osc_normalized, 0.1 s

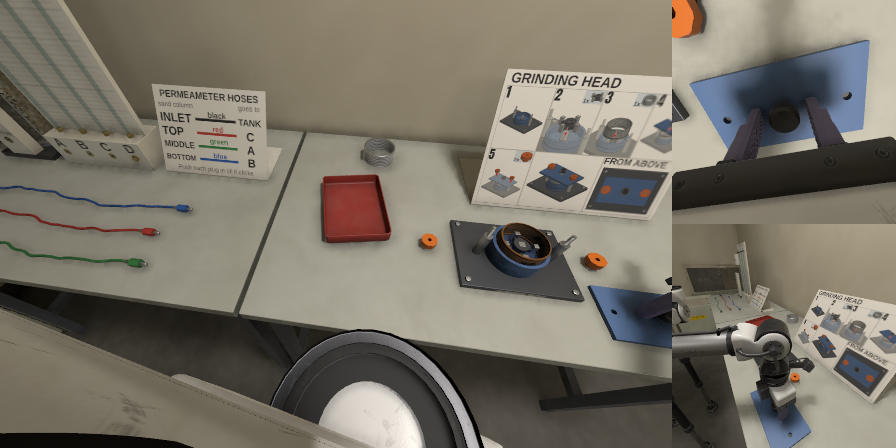R 570 -498 26, 0 0 -100, 15 -99 0, 50. Base. Camera 242 22 490, 59 18 -78, 29 -96 0

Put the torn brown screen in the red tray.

[-0.003, -0.001, 0.021, 0.000, 0.000, 0.000, 0.08, 0.000, 0.000, 0.000]
